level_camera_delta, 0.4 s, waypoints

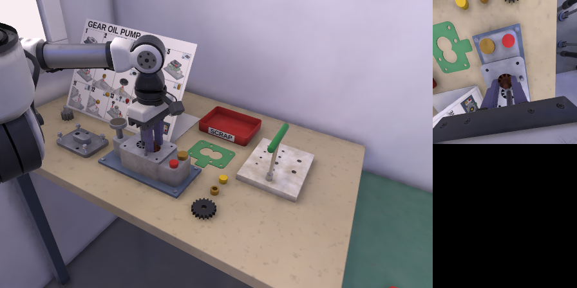R -124 432 595, 0 100 0, -47 0 -88, 26. Base. Camera 517, 4 58 81, 100 -7 0

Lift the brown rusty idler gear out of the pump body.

R498500500501499499474
